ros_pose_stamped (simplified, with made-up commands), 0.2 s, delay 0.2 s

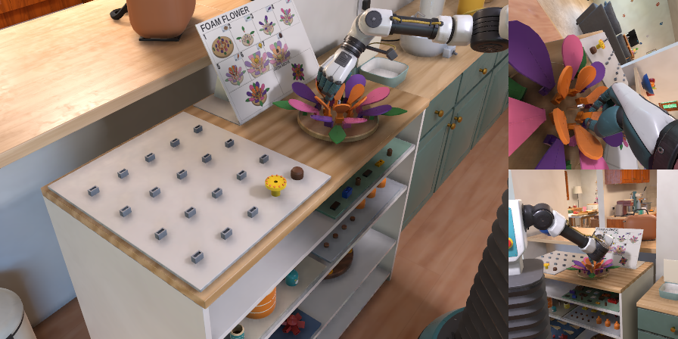R 492 -496 66, 30 -13 -95, 58 81 7, 3, tips 15 33 124, 16 58 125, 7 45 63, -10 43 56, -22 42 51. Base. Camera 796 781 774, -6 -80 -59, -100 8 -2
pose: {position: {x: 0.4918, y: -0.4956, z: 0.0657}, orientation: {x: 0.309, y: 0.937, z: -0.017, w: 0.163}}
gripper: {position: 0.0033}
thumb: {thumb_x: 0.0152, thumb_y: 0.0331, thumb_z: 0.1240}
index: {index_x: 0.0157, index_y: 0.0582, index_z: 0.1254}
middle: {middle_x: 0.0066, middle_y: 0.0446, middle_z: 0.0626}
ring: {ring_x: -0.0102, ring_y: 0.0429, ring_z: 0.0557}
little: {little_x: -0.0217, little_y: 0.0415, little_z: 0.0509}
base: {forward: 0.0000, left: 0.0000, turn_left: 0.000}

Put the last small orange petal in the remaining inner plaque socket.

pose: {position: {x: 0.4926, y: -0.4959, z: 0.0596}, orientation: {x: 0.313, y: 0.938, z: -0.018, w: 0.145}}
gripper: {position: 0.0000}
thumb: {thumb_x: 0.0175, thumb_y: 0.0506, thumb_z: 0.1179}
index: {index_x: 0.0186, index_y: 0.0398, index_z: 0.1177}
middle: {middle_x: 0.0066, middle_y: 0.0447, middle_z: 0.0626}
ring: {ring_x: -0.0105, ring_y: 0.0424, ring_z: 0.0559}
little: {little_x: -0.0210, little_y: 0.0406, little_z: 0.0516}
base: {forward: -0.0002, left: -0.0001, turn_left: 0.000}
